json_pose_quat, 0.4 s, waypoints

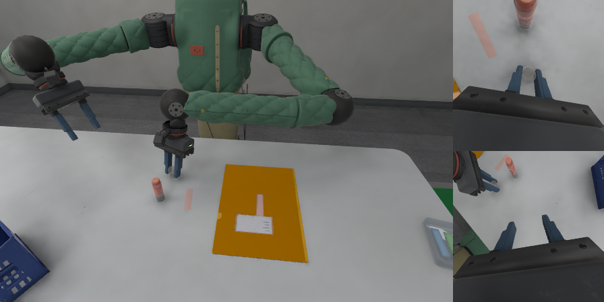R 783 -234 173, 24 44 -86, 88 -48 0, 55. L 766 -16 23, 25 -12 -96, -42 -91 0, 25. Camera 1293 206 552, -77 -8 -63, -10 99 0
{"right": {"position": [0.783, -0.234, 0.173], "rotation": [0.132, -0.831, -0.491, -0.224], "gripper": 0.055}, "left": {"position": [0.766, -0.016, 0.023], "rotation": [0.029, 0.966, -0.215, 0.137], "gripper": 0.025}}

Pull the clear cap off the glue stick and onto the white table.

{"right": {"position": [0.783, -0.234, 0.174], "rotation": [0.132, -0.831, -0.492, -0.224]}, "left": {"position": [0.766, -0.016, 0.013], "rotation": [0.028, 0.967, -0.213, 0.135], "gripper": 0.000}}
